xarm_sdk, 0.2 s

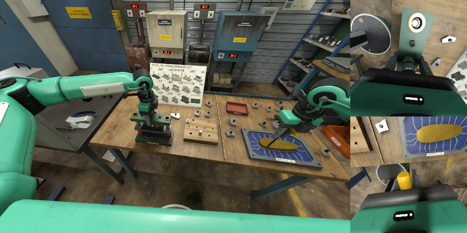R 437 -411 218, 0 0 -100, -2 -100 0, 19. L 546 150 180, -1 0 -100, 100 -10 -1, 56. Base. Head 3 46. Camera 138 3 617, 69 4 -72, 5 -100 0
right.set_servo_cartesian([437.0, -411.3, 217.6, -179.9, -0.1, -0.9])
right.set_gripper_position(144)
left.set_servo_cartesian([545.7, 150.3, 179.7, -179.5, 0.0, 84.4])
left.set_gripper_position(432)
base.move(0.0, 0.0, 0.0)
head.move(2.9, 45.7)

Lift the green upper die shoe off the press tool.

right.set_servo_cartesian([436.2, -411.4, 217.8, -179.9, -0.1, -0.9])
right.set_gripper_position(87)
left.set_servo_cartesian([545.6, 150.1, 186.5, -179.5, 0.1, 84.4])
left.set_gripper_position(353)
base.move(0.0, 0.1, 0.0)
head.move(3.0, 45.7)
